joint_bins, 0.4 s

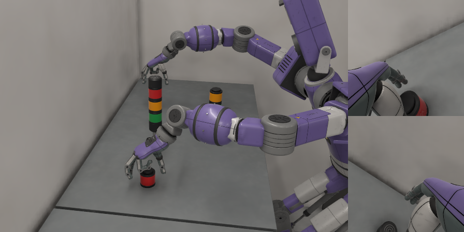R joints -30 131 54 61 98 -52 24, 683 -419 127, -1 0 -100, 97 -23 -1, 92, tips 15 -6 124, 23 100 126, 6 100 125, -10 40 66. L joints 127 35 -96 70 66 -62 52, 713 205 46, 0 0 -100, -99 -16 0, 92, tips 15 6 125, 24 -100 126, 6 -101 125, -10 -40 66. Torso joints 328. Base. Camera 683 1193 718, -5 -90 -43, -100 5 1

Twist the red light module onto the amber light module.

112 127 139 121 124 135 123 245 128 128 128 128 128 128 128 128 128 128 128 128 124 128 126 128 126 132 130 244 128 128 128 128 128 128 128 128 128 128 128 128 128 128 128 128
